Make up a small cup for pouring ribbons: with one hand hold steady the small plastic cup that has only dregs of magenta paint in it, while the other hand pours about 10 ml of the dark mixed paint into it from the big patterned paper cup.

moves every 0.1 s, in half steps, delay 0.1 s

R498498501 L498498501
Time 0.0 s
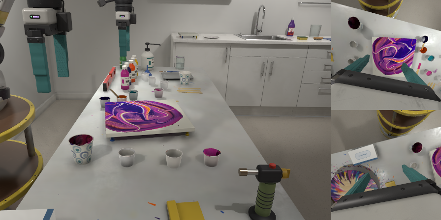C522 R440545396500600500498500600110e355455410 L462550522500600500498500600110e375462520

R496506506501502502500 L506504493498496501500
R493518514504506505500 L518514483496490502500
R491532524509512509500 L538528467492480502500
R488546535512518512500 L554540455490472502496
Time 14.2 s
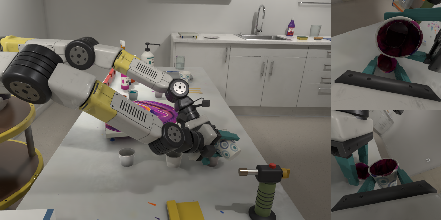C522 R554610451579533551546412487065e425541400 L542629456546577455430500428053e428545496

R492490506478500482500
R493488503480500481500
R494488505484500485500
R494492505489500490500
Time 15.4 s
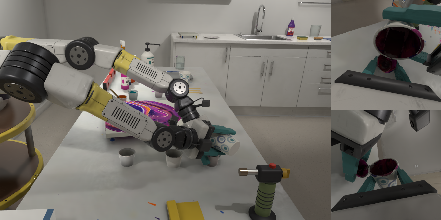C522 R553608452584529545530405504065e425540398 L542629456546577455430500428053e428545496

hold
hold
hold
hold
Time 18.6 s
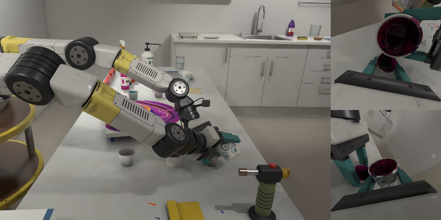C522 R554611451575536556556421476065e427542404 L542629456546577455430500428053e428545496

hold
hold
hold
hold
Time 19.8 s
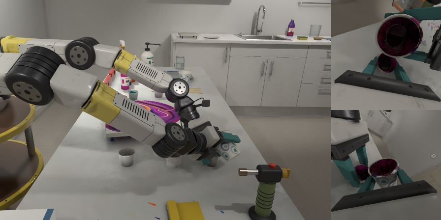C522 R554611451575536556556421476065e427542404 L542629456546577455430500428053e428545496

R506460484505496506500
R493436477509492514500
R476418476512486521500
R448420483513484523500
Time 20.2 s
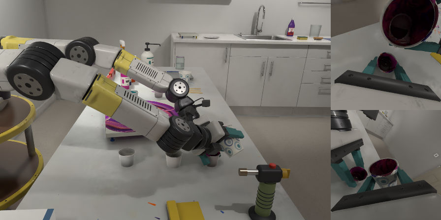C522 R555603447571537560561425474065e427538405 L542629456546577455430500428053e428545496

R420434495512486521500
R404448503511486519500
R397460511511486519500
R392470515511488519500
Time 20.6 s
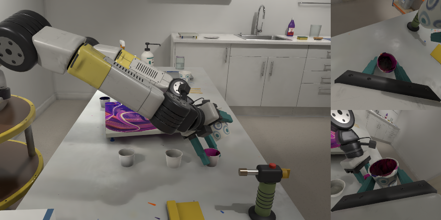C522 R537588445556542572576440475065e419516399 L542629456546577455430500428053e428545496

R391476518510488517500
R391482522509488515500
R391488522509488514500
R389492523509488514500
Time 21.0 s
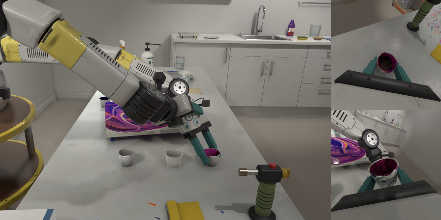C522 R517583449547542578584450477065e412504395 L542629456546577455430500428053e428546496

R390494525509488515500
R390498525509488515500
R390500525509488514500
R390504525509488514500
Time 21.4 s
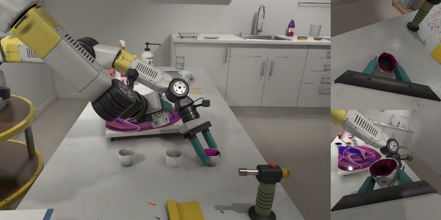C522 R491583454535541584591463481065e402492390 L542629456546577455430500428053e428546496

R390508525511488515500
R390512525511488515500
R392516524509488515500
R394524523510486517500
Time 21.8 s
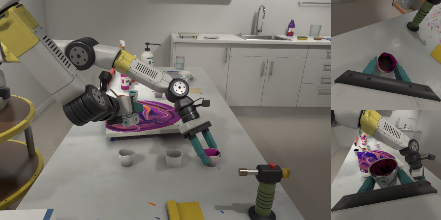C522 R467585458524538590595474486065e397489387 L542629456546577455430500428053e428546496

R396532522511486519500
R399540521511486519500
R403548519511486519500
R415562518514484520500
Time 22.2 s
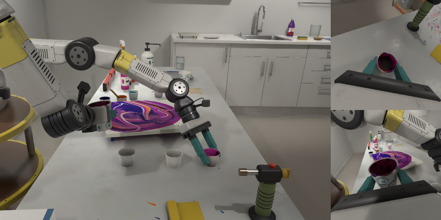C522 R448591462512533594599487492065e398492385 L542629456546577455430500428053e428546496

R429574513513486518500
R447582509508492512500
R463582506502496504500e537576494
R479574503
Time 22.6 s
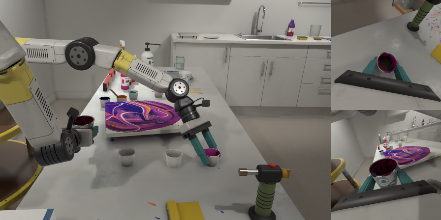C522 R432609465500525597600500500065e408512380 L542629456546577455430500428053e428546496

R490560502
R495542503
R496526502
R498512501
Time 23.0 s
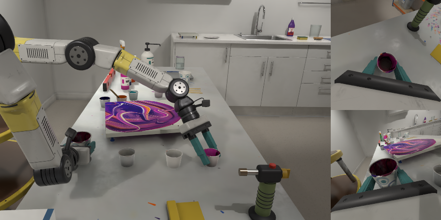C522 R430621465499525597600500501065e411520379 L542629455546577455430500428053e428546496

hold
hold
hold
hold
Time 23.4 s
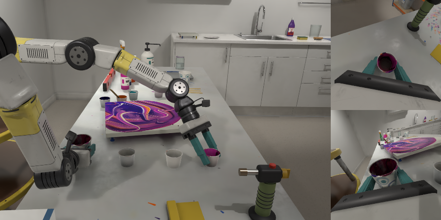C522 R430622465499526597600500501065e412521379 L542629455546577455430500428053e428546496

hold
R501498502
hold
hold
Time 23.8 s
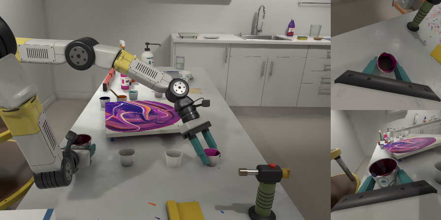C522 R430622465499526597600500501065e412521379 L542629455546577455430500428053e428546496

hold
hold
hold
hold
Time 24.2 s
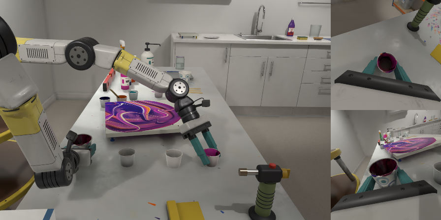C522 R430622465499526597600500501065e412521379 L542629456546577455430500428053e428546496

R498500501500500500538 L495498503499500498529
hold
L496498502500500500500
hold
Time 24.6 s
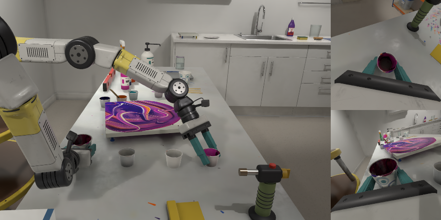C522 R430622465499526597600500501065e412521379 L542629456546576455430500428053e428545496

hold
hold
hold
hold
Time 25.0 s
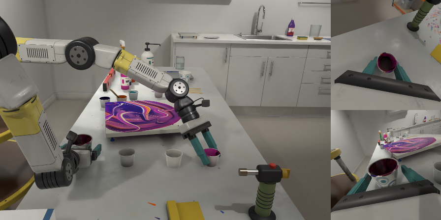C522 R430622465499526597600500501103e412521379 L542629456546577455430500428071e428545496

R498498501 L495496503
R497490488 L490484507
R497482470 L483468515
R499466452 L474446525
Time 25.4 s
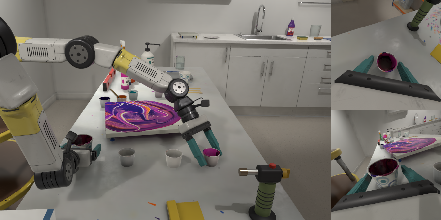C522 R430621463499526597600500501103e410519378 L541627456546576455430500428082e428539497

R500450438 L468430531
R498436435 L466418531
R498430439 L470416530
R498440454 L475430523
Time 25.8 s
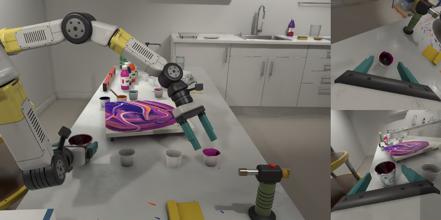C522 R430610449499526597600500501103e402507375 L535611462547576455431500428082e424517502

R499456470 L482450517
R499474485 L489474510
L495490504
hold
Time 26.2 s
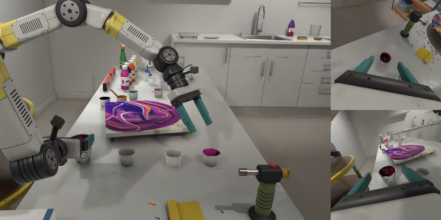C522 R430602443499526597600500501103e399502375 L532602465546576455430500428082e421511503

hold
hold
hold
hold
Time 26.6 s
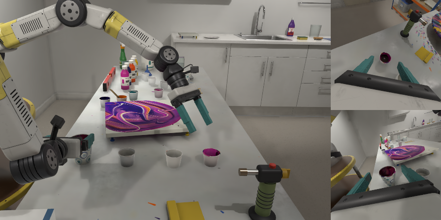C522 R431602443499526597600500501103e399502375 L532602465546577455430500428082e421511503

L498498501
hold
hold
hold
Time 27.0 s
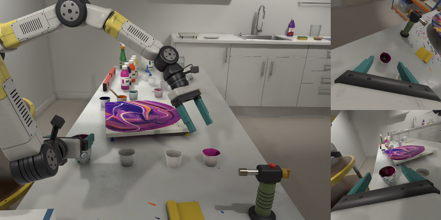C522 R431602444499526597600500501103e399502375 L533602465546577455430500428082e421511503

hold
hold
hold
hold
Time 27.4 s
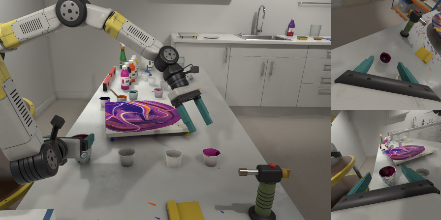C522 R431602444499526597600500501103e399502375 L533602465546577455430500428082e421511503

hold
hold
hold
hold
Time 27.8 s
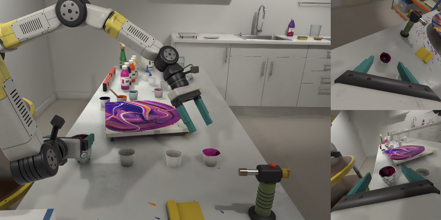C522 R431602444499526597600500501103e399502375 L533602465546577455430500428082e421511503

hold
hold
hold
hold
